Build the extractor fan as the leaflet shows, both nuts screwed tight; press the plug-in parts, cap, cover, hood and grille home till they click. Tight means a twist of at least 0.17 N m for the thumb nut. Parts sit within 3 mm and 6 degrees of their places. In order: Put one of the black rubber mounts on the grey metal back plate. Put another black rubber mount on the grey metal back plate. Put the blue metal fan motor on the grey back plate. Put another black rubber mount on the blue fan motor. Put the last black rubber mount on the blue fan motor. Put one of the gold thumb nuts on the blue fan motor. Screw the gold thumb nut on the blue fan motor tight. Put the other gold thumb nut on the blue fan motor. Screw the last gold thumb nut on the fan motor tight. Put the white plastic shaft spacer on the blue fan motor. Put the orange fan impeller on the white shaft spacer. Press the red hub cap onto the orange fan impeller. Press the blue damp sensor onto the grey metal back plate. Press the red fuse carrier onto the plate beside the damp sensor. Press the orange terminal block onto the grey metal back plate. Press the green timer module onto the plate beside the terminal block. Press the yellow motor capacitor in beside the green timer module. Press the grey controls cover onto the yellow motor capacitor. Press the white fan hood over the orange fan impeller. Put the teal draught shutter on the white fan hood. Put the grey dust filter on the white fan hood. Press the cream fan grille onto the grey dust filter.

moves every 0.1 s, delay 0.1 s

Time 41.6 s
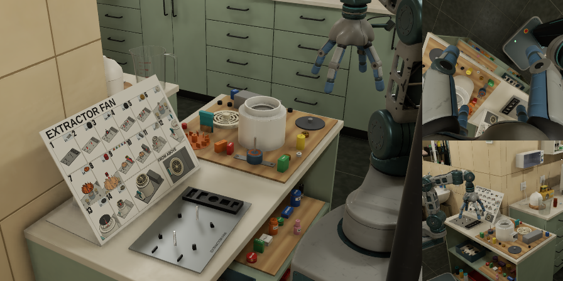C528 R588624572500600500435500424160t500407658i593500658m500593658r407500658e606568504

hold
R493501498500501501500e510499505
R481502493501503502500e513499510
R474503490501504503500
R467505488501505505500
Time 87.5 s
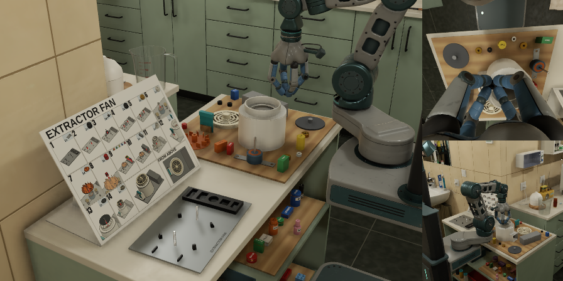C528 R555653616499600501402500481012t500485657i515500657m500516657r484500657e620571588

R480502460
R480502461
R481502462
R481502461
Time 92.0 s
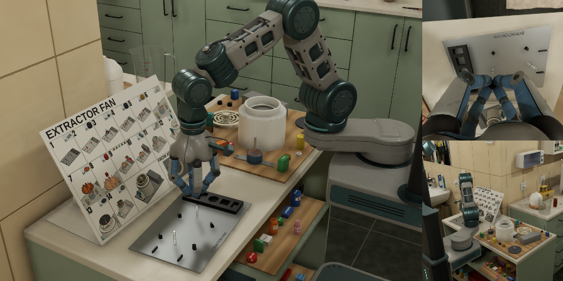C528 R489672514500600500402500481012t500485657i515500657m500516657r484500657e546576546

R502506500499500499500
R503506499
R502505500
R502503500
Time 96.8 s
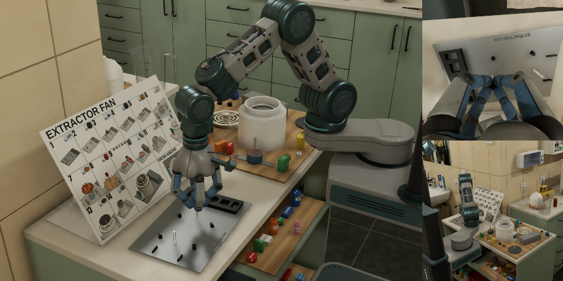C528 R490681513500600500402500481012t500485657i515500657m500516657r484500657e543578544

hold
R500502501
Rt500508496i485501491r515501492
R501500501i484501491r515501492
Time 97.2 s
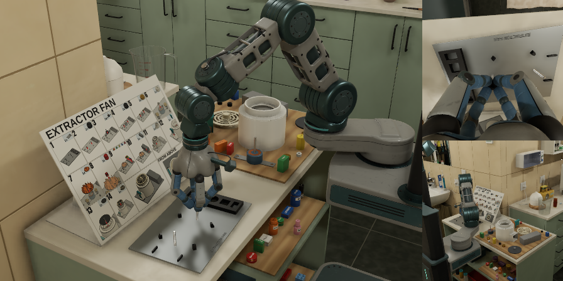C528 R490681513500600500402500481012t500485657i515500657m500516657r484500657e543578544

Ri485501492m499485493r515501492
R501500501
R502498501i485501492m499485493r515501492
R502498500i485501492m499485492r515501492
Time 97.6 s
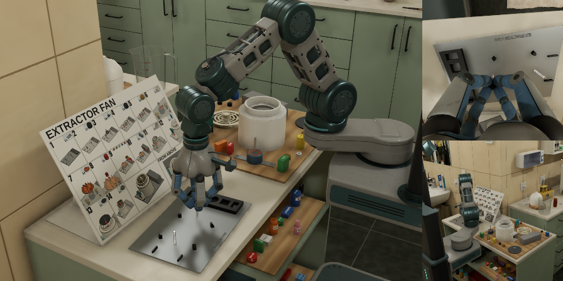C528 R490681513500600500402500481012t500485657i515500657m500516657r484500657e543578544

R501500500i485501492m499485492r515501492
R500502500i485501492m499485492r515501492
R500502500i485501492m499485492r515501492
R499502500i485501492m499486492r515501492
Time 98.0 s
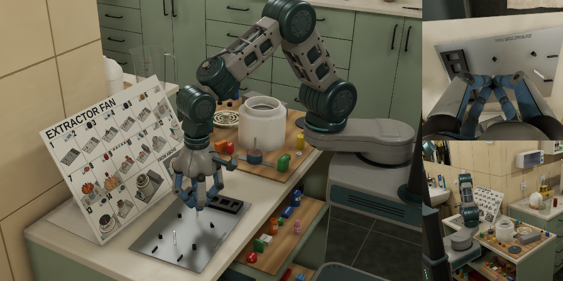C528 R491681513499600500402500481012t500485657i515500657m500516657r484500657e544578544

Ri485501492m499486492r515501492
R499500499i485501492m499486493r515501492
R499500498i485501492m499486493r515501492
R499500498i485501492m499486493r515501492
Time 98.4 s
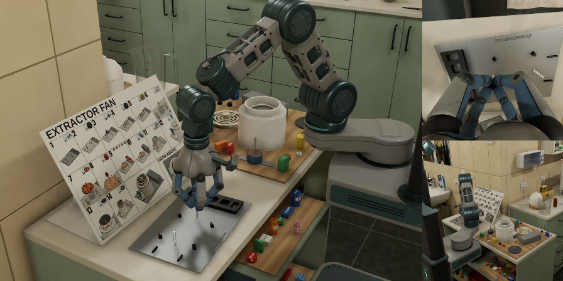C528 R490681513500600500402500481012t500485657i515500657m500516657r484500657e543578544

R498499498t500508496i485501492m499486493r515501492
Ri485501492m499486493r515501492
Ri485501492m499486493r515501492
R501502501i485501492m499486493r515501492
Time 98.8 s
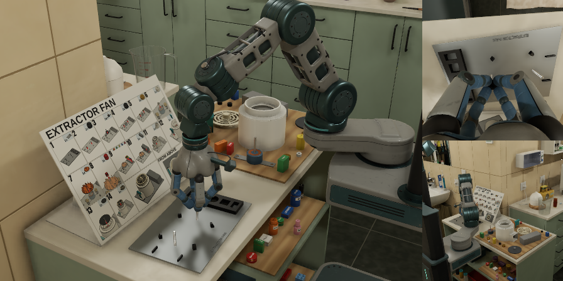C528 R490681512500600500402500481012t500485657i515500657m500516657r484500657e543578544

Ri485502492m499486493r515502492
R500502500i485502492m499486493r515502492
R501503501i485502492m499485493r515502493
R501502501i485502492m499485493r515502493
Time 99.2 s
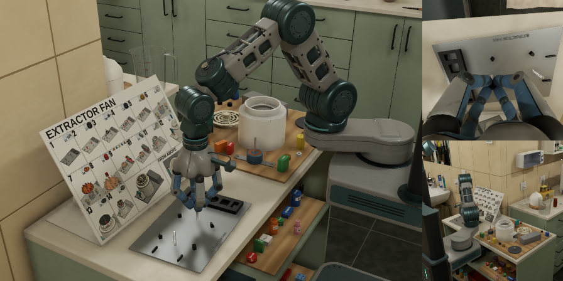C528 R490681512499600500402499481012t500485657i515500657m500516657r484500657e543578543

R500500502i485502492m499485492r515502492
Ri485502492m499485492r515502492
R499500502i485502492m499485492r515502492
R499499502i485502492m499485492r515502492
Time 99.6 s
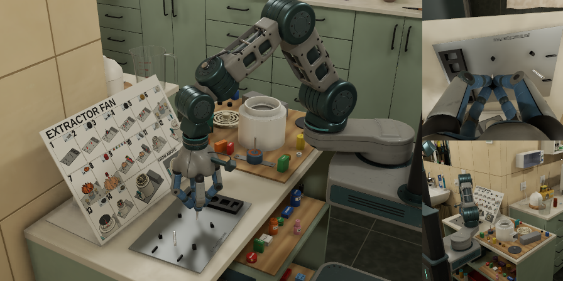C528 R490681513500600500402500481012t500485657i515500657m500516657r484500657e543578544

R499500502i485502492m499485492r515502492
R500501501i485502492m499485492r515502492
R500502500i485502492m499485492r515502492
R500502500i485502492m499485492r515502492
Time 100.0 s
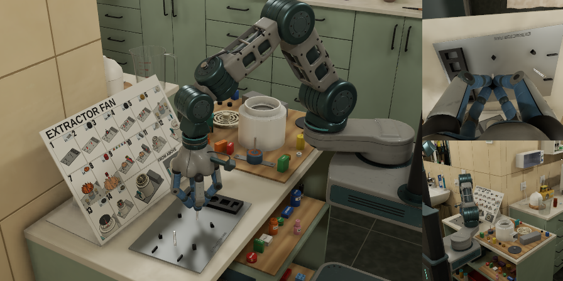C528 R489681513500600500402500481012t500485657i515500657m500516657r484500657e543578544

R500502500i485502492m499485492r515502492
Ri485502492m499485492r515502492
R500502500i485502492m499485492r515502492
R500502500i485502492m499485492r515502492
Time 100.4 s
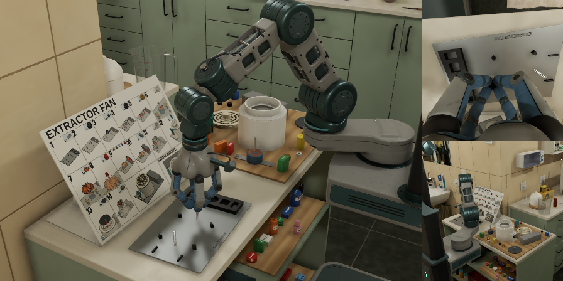C528 R490682513500600500402500481012t500485657i515500657m500516657r484500657e543578544

Ri485502492m499485492r515502492
R500501500i485502492m499485492r515502492
R500502500i485502492m499485492r515502492
Rt500507497i485502492m499485492r515502492
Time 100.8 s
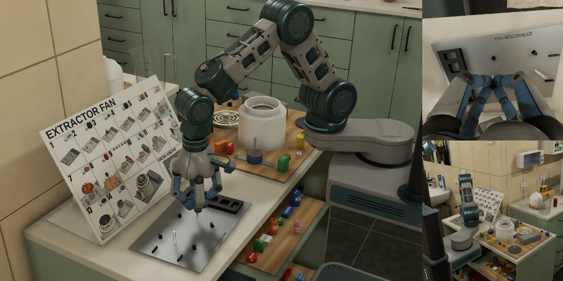C528 R490683513500600500402500481012t500485657i515500657m500516657r484500657e542579544

R500502500500500499500i485502492m499485492r515502492
R500502500i485502492m499485492r515502492
Rt500508496i485502492m499485492r515502492
R500501500i485502492m499486492r515502492
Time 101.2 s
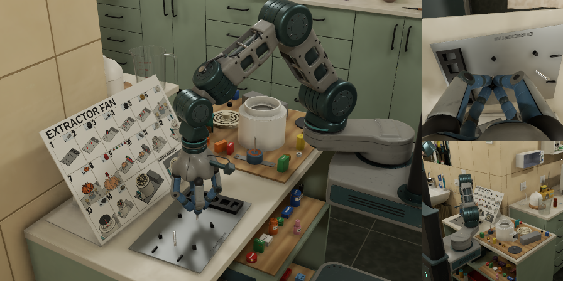C528 R489684513501600500402501481012t500485657i515500657m500516657r484500657e542579543

R500502500i485502492m499486492r515502492
R500503500i485502492m499486492r515502492
Ri485502492m499486493r515502492
R500502500i485502492m499486493r515502492
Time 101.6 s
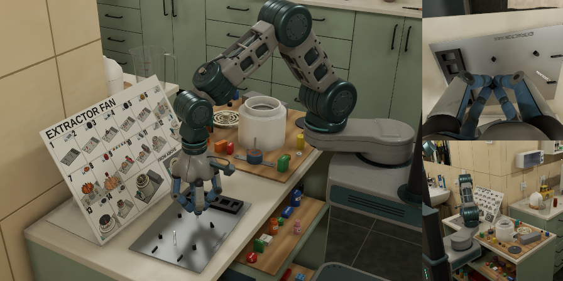C528 R490684513501600500402501481012t500485657i515500657m500516657r484500657e541579543

R500502500i485502492m499486493r515502492
R500502500i485502492m499486493r515502492
R500502500i485502492m499486493r515502492
Ri485502492m499486493r515502492
